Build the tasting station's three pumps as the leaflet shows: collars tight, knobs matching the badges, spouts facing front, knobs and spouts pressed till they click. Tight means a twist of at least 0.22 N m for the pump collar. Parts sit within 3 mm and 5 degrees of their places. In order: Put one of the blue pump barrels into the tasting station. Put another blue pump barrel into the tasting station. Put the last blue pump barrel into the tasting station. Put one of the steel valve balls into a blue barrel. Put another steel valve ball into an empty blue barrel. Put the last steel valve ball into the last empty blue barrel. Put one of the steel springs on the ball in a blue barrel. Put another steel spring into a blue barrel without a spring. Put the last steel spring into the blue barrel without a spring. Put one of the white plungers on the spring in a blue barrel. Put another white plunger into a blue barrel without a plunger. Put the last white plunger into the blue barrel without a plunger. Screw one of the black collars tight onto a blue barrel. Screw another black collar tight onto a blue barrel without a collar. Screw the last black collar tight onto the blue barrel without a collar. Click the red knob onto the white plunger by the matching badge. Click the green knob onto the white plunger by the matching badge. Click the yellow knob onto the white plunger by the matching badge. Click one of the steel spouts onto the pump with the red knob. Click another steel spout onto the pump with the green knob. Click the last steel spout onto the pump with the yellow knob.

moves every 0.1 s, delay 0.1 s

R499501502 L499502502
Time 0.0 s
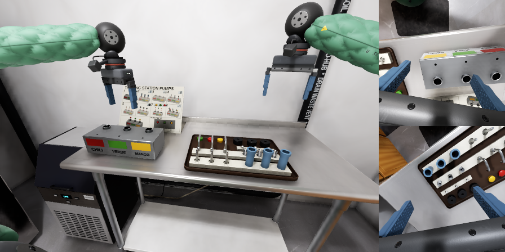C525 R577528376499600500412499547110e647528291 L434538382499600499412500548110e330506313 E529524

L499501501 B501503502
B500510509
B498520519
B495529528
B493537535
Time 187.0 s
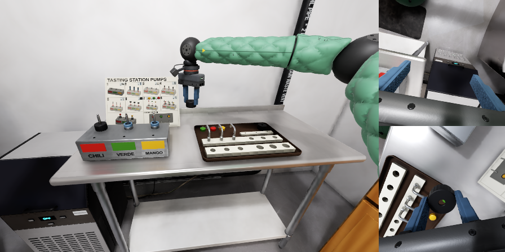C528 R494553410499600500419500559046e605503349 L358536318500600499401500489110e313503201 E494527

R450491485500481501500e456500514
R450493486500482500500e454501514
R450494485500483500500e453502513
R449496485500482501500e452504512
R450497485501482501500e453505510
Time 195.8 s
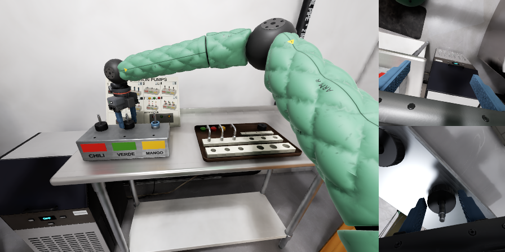C528 R428572393499600501536499593058e549495355 L359536318500600499401500489110e314503201 E494527

R501499499500447500500
R501499498500446500500
R501499499500446500500e496523509
R501499499500445500500
R501499498500445500500
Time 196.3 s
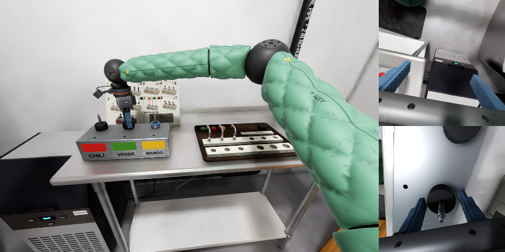C528 R428572392499600500438499579058e551506360 L359536318500600499401500489110e314503201 E494527

R501498499500447500500e495519507
R501498499500447500500
R501498499500445500500
R501500499500446500500e494518506
R501499499500447500500
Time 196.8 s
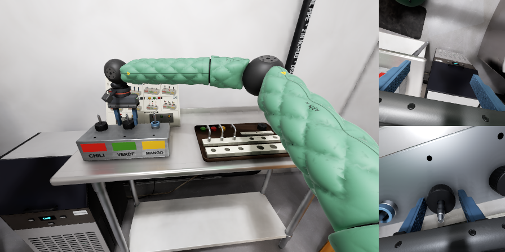C528 R429572392499600499401499487058e553516364 L359536317500600499401500489110e314503201 E494527

R501498499500446500500
R502498499500458500500
R502499499500481500500
R501499499
hold
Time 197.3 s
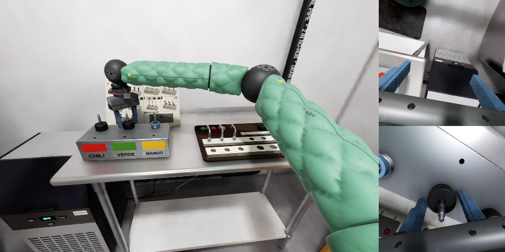C528 R430572393500600499432499426058e553522365 L359537317500600499401500489110e314503201 E494527

hold
hold
R502498499
hold
R502498499
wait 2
R501498499500500500485
hold
